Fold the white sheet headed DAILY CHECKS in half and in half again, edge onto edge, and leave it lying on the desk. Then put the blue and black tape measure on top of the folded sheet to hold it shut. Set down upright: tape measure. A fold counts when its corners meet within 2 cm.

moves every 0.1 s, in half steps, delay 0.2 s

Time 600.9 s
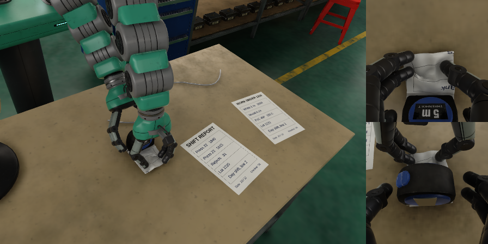C544 R490643373547564440421499438093t500445646i512554647m488554647e427542414 L501647359512598487415504447033t500526645i512475647m488475646e467553420

L501514502498500501500t500502502m500499501
Li500499500
hold
Lm500498502
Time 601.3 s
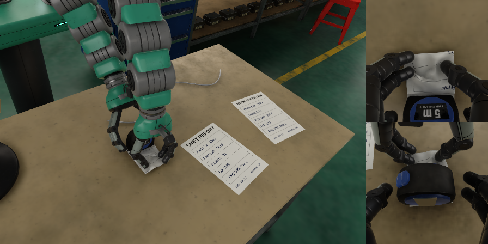C544 R490643373547564440421499438093t500445646i512554647m488554647e427542414 L502647359511598486415502447033t500526646i512476647m488476646e467552421

hold
Lt500501500
Lt500501500
Lm500497502
Rt500507500i500495500m500495500
R501502502 L497514500m500496502
Ri500495500m500495500
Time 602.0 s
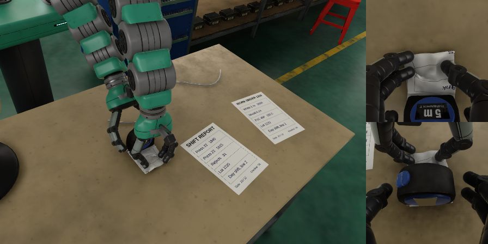C544 R490643373547564440421499438093t500445646i512554647m488554647e427542414 L502647359511598486415502447034t500527646i512475647m488477646e467552421

Rt500501500i500495500m500495500 Lm500496502
R502500499i500495500m500495500 Lm500496502
Rt500501500i500495500m500495500
R500500500t500502499i500495500m500495500 Lm500495502
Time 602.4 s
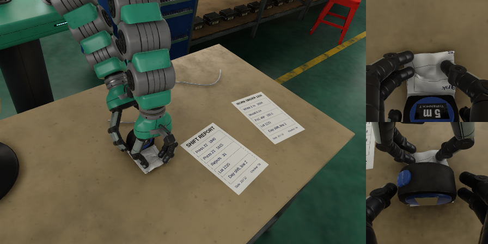C544 R490643373547564440421499438081t500451646i512549647m488549647e427543414 L502647359511598486415502447034t500526646i512475647m488476646e467552421

Rt500503499i500495500m500495500
Rt500503500i500495500m500495500
Rt500504500i500495500m500501500
Rt500504500i500495500m500501500 Lt500501500
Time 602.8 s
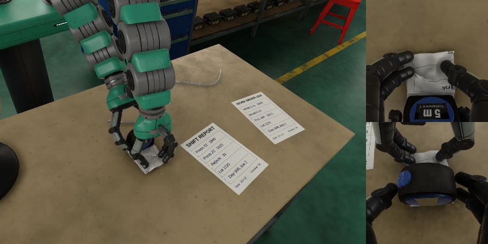C544 R490643373547564440421499438073t500453645i512543647m488543647e427543414 L502647359511598486415502447034t500526646i512475647m488476646e467552421

Rt500500499i500499500m500499500 Lm500495503
R500500500501500502500t500509499i500493499m500492499
R502500499502500503500t500519498i500486498m500484498 Lm500494503
R502500499505500503500t500526496i500480497m500480497
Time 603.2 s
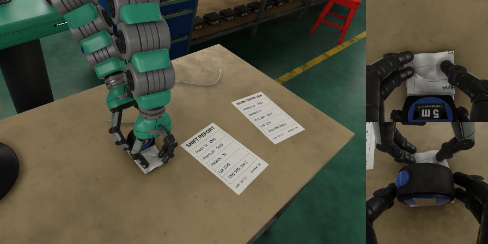C544 R490643373547564440421499438069t500455645i512540647m488543647e427543414 L502647359511598486415502447034t500526646i512475647m488476646e467552421

R502502499508500507500
R502502499506500508500t500526495i500478496m500479497 Lt500499500
R503500498505500506500 Lt500499500
Re497498492 Lt500499500
